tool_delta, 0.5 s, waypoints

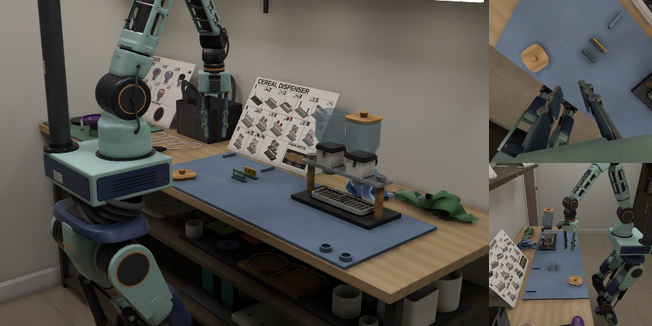R -86 481 1842, 1 100 -1, 100 -1 9, 38. Base. Camera 669, 0 30 95, 100 -1 0

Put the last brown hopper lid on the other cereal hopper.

R583395602500501467500 B500500500
